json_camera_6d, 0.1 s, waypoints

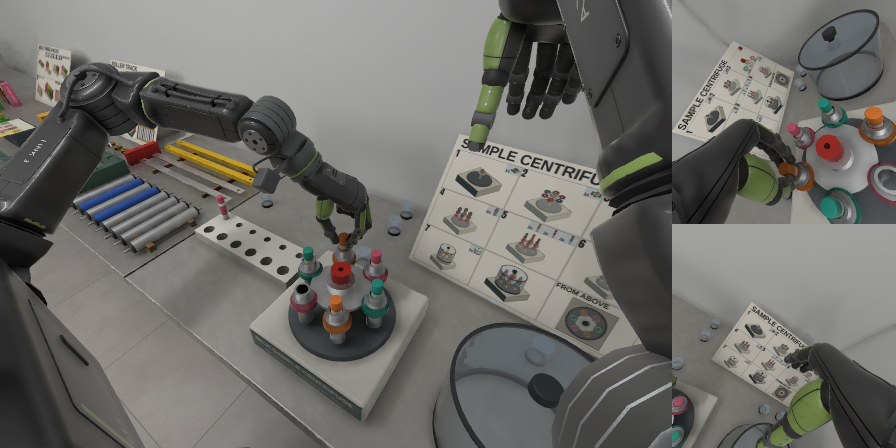R 172 -108 333, 3 78 62, 67 -48 57, 96, tips 15 -12 123, 21 106 124, 4 106 125, -13 107 122, -28 104 102. L 14 24 555, 4 77 64, -100 -3 9, 10, tips 15 -33 124, 24 -56 125, 6 -58 125, -10 -43 56, -22 -42 51. Base. Camera 550, -3 -78 -62
{"right": {"position": [0.172, -0.108, 0.333], "rotation": [-0.742, -0.403, 0.536, 0.670, -0.475, 0.570], "gripper": 0.096, "thumb": [0.015, -0.012, 0.123], "index": [0.021, 0.106, 0.124], "middle": [0.004, 0.106, 0.125], "ring": [-0.013, 0.107, 0.122], "little": [-0.028, 0.104, 0.102]}, "left": {"position": [0.014, 0.024, 0.555], "rotation": [-0.089, 0.641, -0.762, -0.995, -0.027, 0.094], "gripper": 0.010, "thumb": [0.015, -0.033, 0.124], "index": [0.024, -0.056, 0.125], "middle": [0.006, -0.058, 0.125], "ring": [-0.010, -0.043, 0.056], "little": [-0.022, -0.042, 0.051]}, "base": [0.000, 0.000, 0.000]}

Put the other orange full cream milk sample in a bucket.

{"right": {"position": [0.172, -0.108, 0.334], "rotation": [-0.742, -0.403, 0.536, 0.670, -0.476, 0.570], "gripper": 0.096, "thumb": [0.015, -0.012, 0.123], "index": [0.021, 0.106, 0.124], "middle": [0.004, 0.106, 0.125], "ring": [-0.013, 0.107, 0.122], "little": [-0.028, 0.104, 0.102]}, "left": {"position": [0.014, 0.030, 0.560], "rotation": [-0.089, 0.640, -0.764, -0.995, -0.026, 0.094], "gripper": 0.000, "thumb": [0.016, -0.042, 0.122], "index": [0.023, -0.052, 0.124], "middle": [0.006, -0.053, 0.123], "ring": [-0.010, -0.042, 0.056], "little": [-0.021, -0.042, 0.051]}, "base": [0.000, 0.000, 0.001]}
